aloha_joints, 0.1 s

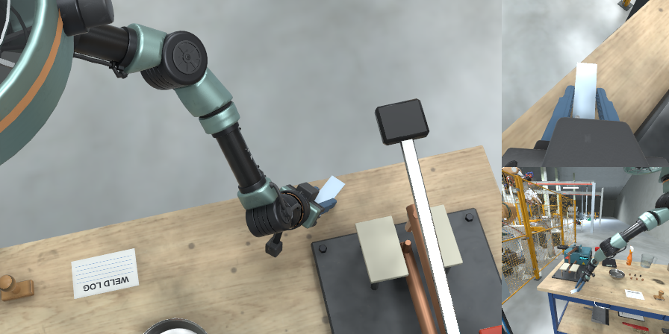R joints -8 51 121 59 153 68 48, 483 -96 15, 45 38 -81, 65 -76 0, 31. Torso joints 905. Camera 374 -623 1318, -1 43 -90, 98 -19 -10
[-0.144, 0.881, 2.113, 1.022, 2.671, 1.188, 0.830, 0.38, 0.905]

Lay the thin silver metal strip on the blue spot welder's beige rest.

[-0.188, 0.914, 2.129, 1.109, 2.668, 1.226, 0.823, 0.00, 0.904]
